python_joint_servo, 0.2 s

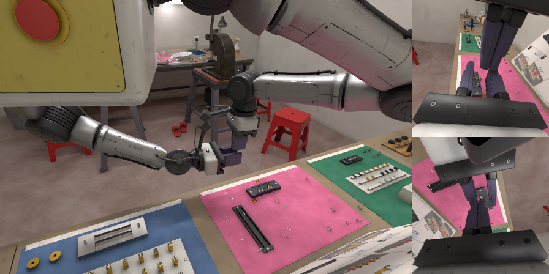R joints -31 66 -10 138 43 -80 -50, 212 -353 199, 0 0 -100, 99 14 0, 0. L joints 30 -13 -107 66 -103 -25 140, 216 -349 160, 15 -99 0, -99 -15 0, 24. Torso joints 546. Base. Camera -339 -189 554, 86 -11 -51, -10 -99 3
right.servo_j([-0.548, 1.150, -0.180, 2.417, 0.749, -1.400, -0.876])
right.gripper.move(0.000)
left.servo_j([0.531, -0.223, -1.875, 1.146, -1.794, -0.434, 2.445])
left.gripper.move(0.024)
torso.move(0.546)
base.move(0.000, 0.000, 0.000)

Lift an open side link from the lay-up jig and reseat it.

right.servo_j([-0.521, 1.127, -0.209, 2.420, 0.732, -1.422, -0.872])
